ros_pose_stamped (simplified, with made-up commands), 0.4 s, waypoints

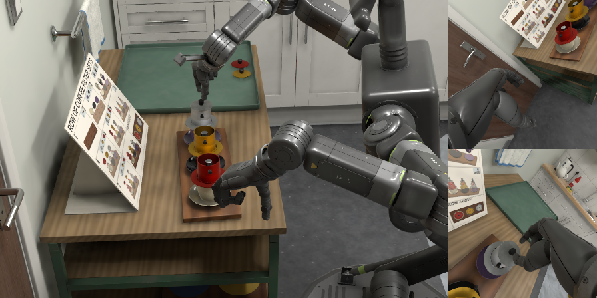R 559 -139 186, 5 -6 -100, 49 -87 8, 16, tips 16 25 124, 15 67 126, 7 45 64, -10 41 58, -22 41 52. L 353 425 240, 0 -1 -100, -94 35 0, 80, tips 15 1 125, 24 -95 126, 6 -94 125, -10 -40 66, -21 -39 60. Base. Camera 192 1485 1099, 15 -82 -56, -99 -17 -2
right_pose: {position: {x: 0.5591, y: -0.1387, z: 0.1859}, orientation: {x: 0.966, y: 0.256, z: 0.014, w: 0.037}}
right_gripper: {position: 0.0156}
right_thumb: {thumb_x: 0.0156, thumb_y: 0.0254, thumb_z: 0.1241}
right_index: {index_x: 0.0153, index_y: 0.0669, index_z: 0.1259}
right_middle: {middle_x: 0.0065, middle_y: 0.0450, middle_z: 0.0641}
right_ring: {ring_x: -0.0100, ring_y: 0.0406, ring_z: 0.0578}
right_little: {little_x: -0.0223, little_y: 0.0407, little_z: 0.0518}
left_pose: {position: {x: 0.3531, y: 0.4254, z: 0.2400}, orientation: {x: 0.572, y: -0.820, z: 0.003, w: 0.001}}
left_gripper: {position: 0.0803}
left_thumb: {thumb_x: 0.0148, thumb_y: 0.0009, thumb_z: 0.1245}
left_index: {index_x: 0.0241, index_y: -0.0946, index_z: 0.1256}
left_middle: {middle_x: 0.0064, middle_y: -0.0944, middle_z: 0.1254}
left_ring: {ring_x: -0.0097, ring_y: -0.0399, ring_z: 0.0660}
left_little: {little_x: -0.0209, little_y: -0.0387, little_z: 0.0597}
base: {forward: 0.0000, left: 0.0000, turn_left: 0.000}

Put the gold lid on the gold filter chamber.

right_pose: {position: {x: 0.5498, y: -0.2298, z: 0.2176}, orientation: {x: 0.966, y: 0.257, z: 0.012, w: 0.030}}
right_gripper: {position: 0.0162}
right_thumb: {thumb_x: 0.0155, thumb_y: 0.0255, thumb_z: 0.1241}
right_index: {index_x: 0.0150, index_y: 0.0680, index_z: 0.1259}
right_middle: {middle_x: 0.0066, middle_y: 0.0441, middle_z: 0.0721}
right_ring: {ring_x: -0.0102, ring_y: 0.0402, ring_z: 0.0631}
right_little: {little_x: -0.0208, little_y: 0.0385, little_z: 0.0571}
left_pose: {position: {x: 0.3524, y: 0.4248, z: 0.2406}, orientation: {x: 0.572, y: -0.820, z: 0.002, w: 0.001}}
left_gripper: {position: 0.0808}
left_thumb: {thumb_x: 0.0149, thumb_y: 0.0016, thumb_z: 0.1244}
left_index: {index_x: 0.0240, index_y: -0.0941, index_z: 0.1256}
left_middle: {middle_x: 0.0063, middle_y: -0.0945, middle_z: 0.1254}
left_little: {little_x: -0.0207, little_y: -0.0387, little_z: 0.0599}
base: {forward: 0.0000, left: -0.0002, turn_left: 0.000}
